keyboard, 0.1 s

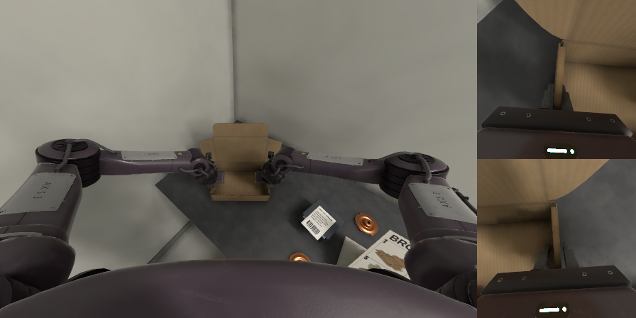R 133 680 387, 3 92 39, 100 -4 0, 26. L -117 689 391, 0 92 40, 100 0 0, 9. Base. Head 0 53. Camera 712, 0 80 60, 100 0 0

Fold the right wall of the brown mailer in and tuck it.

R> r21 s4 j1 L> d1 r1 x9
